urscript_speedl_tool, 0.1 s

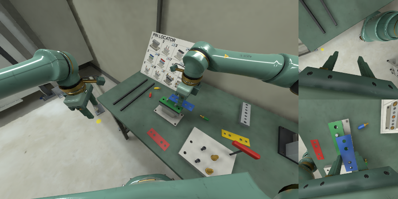R 154 364 294, 1 100 0, 63 -1 78, 39. L -246 359 243, 2 100 -1, 11 -1 -99, 61. Base. Camera 502, 0 77 64, 100 0 0

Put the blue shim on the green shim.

speedl(in_tool([0.093, -0.155, -0.034, -0.01, 0.02, 0.06]), a=5) # right
rq_move(187) # right
speedl(in_tool([0.000, 0.000, 0.000, 0.00, 0.00, 0.00]), a=5) # left
rq_move(114) # left
set_base([0.000, 0.000, 0.00])
